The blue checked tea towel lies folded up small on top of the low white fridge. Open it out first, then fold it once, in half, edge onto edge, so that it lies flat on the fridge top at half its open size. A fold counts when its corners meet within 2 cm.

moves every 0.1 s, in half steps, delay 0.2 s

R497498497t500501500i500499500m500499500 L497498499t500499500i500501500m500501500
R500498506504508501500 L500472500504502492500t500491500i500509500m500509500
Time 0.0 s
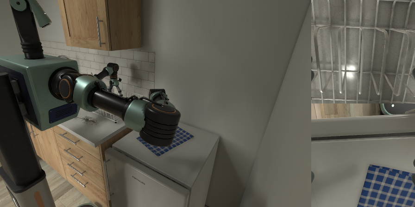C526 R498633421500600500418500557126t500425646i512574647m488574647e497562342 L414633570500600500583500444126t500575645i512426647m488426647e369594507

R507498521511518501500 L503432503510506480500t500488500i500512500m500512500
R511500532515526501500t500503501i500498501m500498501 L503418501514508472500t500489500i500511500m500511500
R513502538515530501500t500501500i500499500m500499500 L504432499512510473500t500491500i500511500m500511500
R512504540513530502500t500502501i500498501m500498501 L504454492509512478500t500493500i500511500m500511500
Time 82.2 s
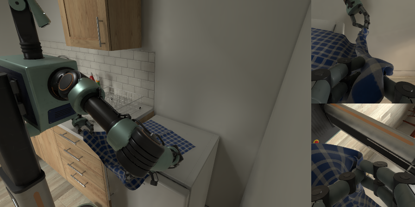C526 R467659384417556500452428449000t500493646i512504647m488503647e485576331 L402644446570528434433492426000t500506647i512495647m488494648e320625417

hold
hold
hold
hold
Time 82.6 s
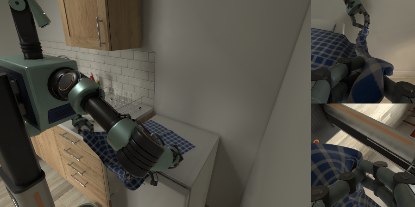C526 R467659384417556500452428449000t500493646i512504647m488503647e485576331 L402644446570528434433492426000t500506647i512495647m488494648e320625417

hold
hold
hold
hold
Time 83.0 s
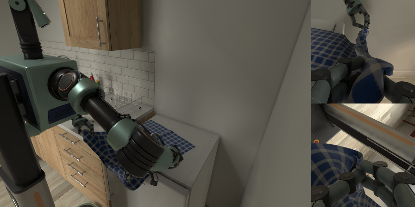C526 R467659384417556500452428449000t500493646i512504647m488503647e485576331 L402644446570528434433492426000t500506647i512495647m488494648e320625417

hold
hold
hold
hold
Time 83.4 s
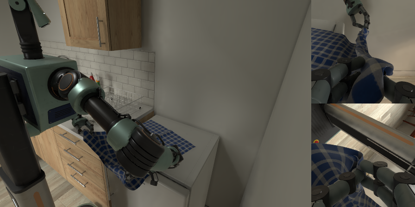C526 R467659384417556500452428449000t500493646i512504647m488503647e485576331 L402644446570528434433492426000t500506647i512495647m488494648e320625417

hold
hold
hold
hold
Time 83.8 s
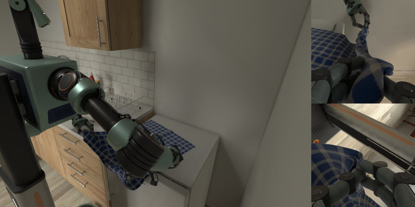C526 R467659384417556500452428449000t500493646i512504647m488503647e485576331 L402644446570528434433492426000t500506647i512495647m488494648e320625417

hold
hold
hold
hold
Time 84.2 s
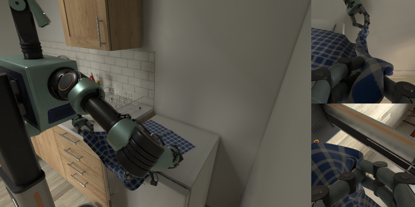C526 R467659384417556500452428449000t500493646i512504647m488503647e485576331 L402644446570528434433492426000t500506647i512495647m488494648e320625417

hold
hold
hold
hold
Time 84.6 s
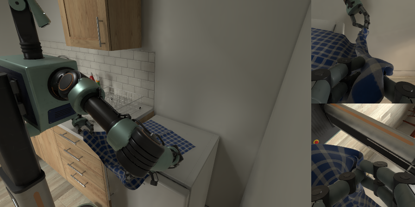C526 R467659384417556500452428449000t500493646i512504647m488503647e485576331 L402644446570528434433492426000t500506647i512495647m488494648e320625417

hold
hold
hold
hold
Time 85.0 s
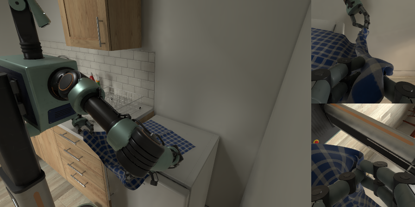C526 R467659384417556500452428449000t500493646i512504647m488503647e485576331 L402644446570528434433492426000t500506647i512495647m488494648e320625417

hold
hold
R505464515505502513500 L510478518499500496500
R515428531507504527500 L522458535497502492500
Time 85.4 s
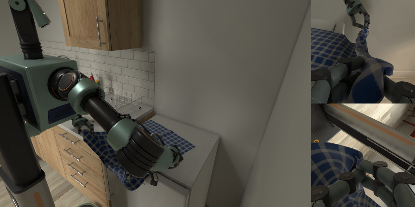C526 R467659384417556500452428449000t500493646i512504647m488503647e485576331 L402644446570528434433492426000t500506647i512495647m488494648e320625417

R526410538510500530500 L530448545497502491500
R530406538514496527500 L531448547497502491500
R530406538519494523500 L531448547499502490500
R528406539522496522500 L533444546499502490500
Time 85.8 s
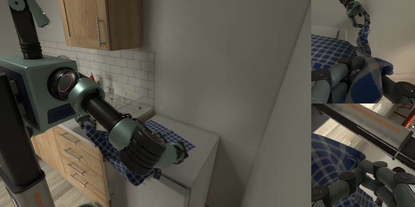C526 R470647389410543503462425446000t500493646i512504647m488503647e487576333 L406636452570524433432493427000t500506647i512495647m488494648e324629424

R527408541526500521500 L535442545499502490500
R528414543525502519500 L535442545497502491500
R528416550527506516500 L535440547497502491500
R529418553525510512500 L536438549497502492500
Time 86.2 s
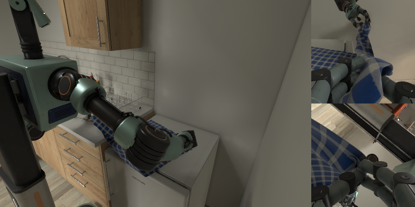C526 R477628398404528507475429434000t500493646i512504647m488503647e490577337 L414625462570519431431497428000t500506647i512495647m488494648e332632436

R531420553524512509500 L538438548497502492500
R535418552525512504500 L540434550497500491500
R538418548521512499500 L542434549497498491500
R542414547520512495500 L545430550495498491500
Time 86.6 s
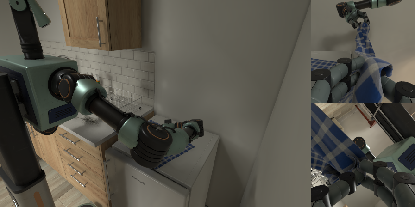C526 R484610409403518516476441423000t500493646i512504647m488503647e492578340 L423612472570513430429500430000t500506647i512495647m488494648e342632450

R545412546515512488500 L545428552495498491500
R548414543513512483500 L546428554495498491500
R550416540512514479500 L550430553496498493500
R550416536509518476500 L553430549496496493500
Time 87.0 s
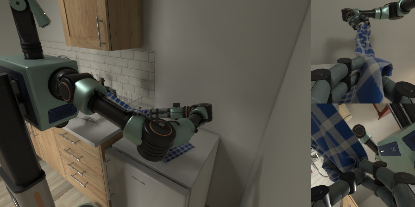C526 R494593420405519527467453418000t500493646i512504648m488503647e496576345 L433598483571506430429502429000t500506647i512495647m488494648e352629464

R553418530506520475500 L557430544496494493500
R551424525506522475500 L555436538494494494500
R543438519506522481500 L548446530494494494500
R533454516504520486500 L538460523
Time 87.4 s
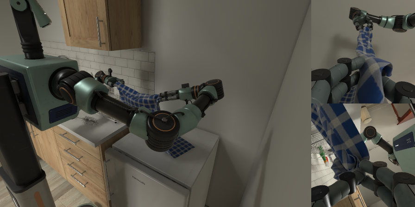C526 R506576428414533539451465420000t500493646i512503648m488503647e499574351 L445583494572501431431503428000t500506647i512495647m488494648e363621476

R528462514503518490500 L532466519499496496500
R527462512503516490500 L531466517497496497500
R530464513506518492500 L533466516497494497500
R532464514506520492500 L535466515497494497500
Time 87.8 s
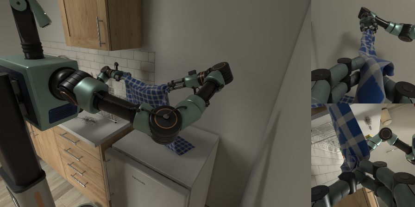C526 R515565432425542552436474428000t500493646i512504648m488503647e502571354 L455574499574496433433503426000t500506647i512495647m488494648e371614482

R532466512506520494500 L533468516497494497500
R530464513506520494500 L533466516497494497500
R530466513506522494500 L534466518499492496500
R532468514508522493500 L534470518499492496500
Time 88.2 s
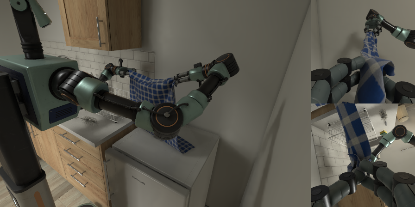C526 R522559435434544561427479435000t500493646i512504648m488503647e503569357 L462568502576493435435502424000t500506647i512495647m488494648e376609485

R532468514509522495500 L533470516496492495500
R531470515509520495500 L533472516497490497500
R531472517509520495500 L534472520497488497500i500520490
R530476519509518497500 L533474522497488497500
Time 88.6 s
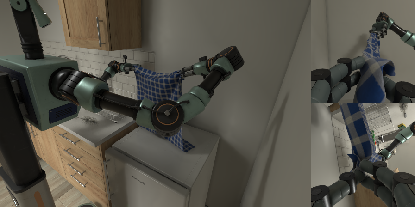C526 R531552439448542574416487448000t500494646i512504648m488503647e504567358 L471561507579490440440502420000t500506647i512495647m488494648e380604487

R528476520510518499500 L531476523497488497500
R529476522512520498500 L531476523499488496500
R529478522512518498500 L531478523499486496500
R529480524512516498500 L532478525497486497500
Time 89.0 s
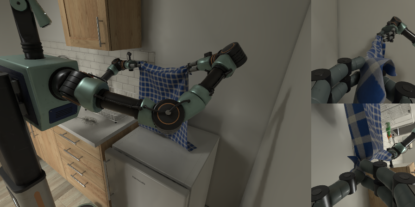C526 R538547442458539582410491458000t500494646i512504648m488503647e504567360 L478556511583487446445501416000t500506647i512495647m488494648e383599489

R528480526512516498500 L533480527497486497500
R529480528512518498500 L533480529497484497500
R529480528513518500500 L531480529497482499500
R529482528513516500500 L531482529497482499500
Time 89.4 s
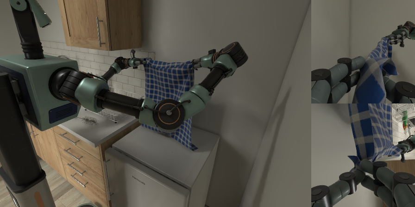C526 R546543448471532590405496470000t500494646i512504648m488503647e505568363 L487551517588484455454501411000t500506647i512495647m488494648e386594491

R529484530515516499500 L531480529497482497500
R530484532515516499500 L532482531497482497500
R529486535513516502500 L530484532497480499500
R528486533513516502500 L530486532497480499500
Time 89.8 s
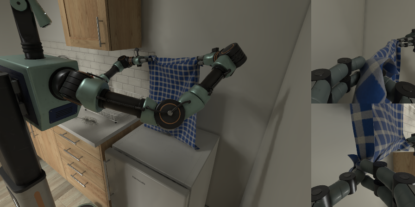C526 R554539455482523596402498482000t500494646i512504648m488503647e506570367 L495548524592482466466500406000t500506647i512495647m488494648e389589492

R528488533513516502500 L528486533496478499500
R526488531513514502500 L526486531497480499500
R515490518509508501500 L515492518498488501500
R502494506 L502494506
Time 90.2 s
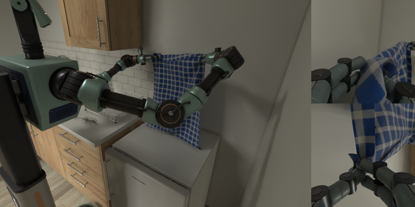C526 R561537462492514599400498493000t500494646i512504648m488503647e506572373 L503545531596480480479498402000t500506647i512495647m488494648e391584492

L496496499500498500500
L493496498
hold
hold
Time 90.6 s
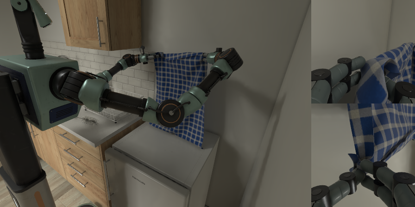C526 R564536465496510599400498496000t500494646i512504648m488503647e506573376 L505544534597481486485497401000t500506647i512495647m488494648e392582493

hold
L493498498
hold
hold
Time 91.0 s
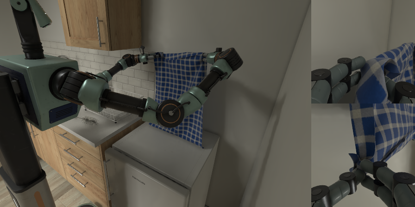C526 R564536465496510599400498496000t500494646i512504648m488503647e506573376 L505544534597481486485497401000t500506647i512495647m488494648e392582492

L495496498
hold
hold
hold
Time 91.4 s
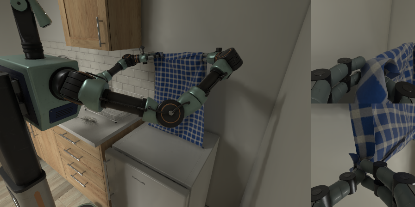C526 R564536465496510599400498496000t500494646i512504648m488503647e506573376 L505544534597481486485497401000t500506647i512495647m488494648e392582492

hold
hold
hold
hold
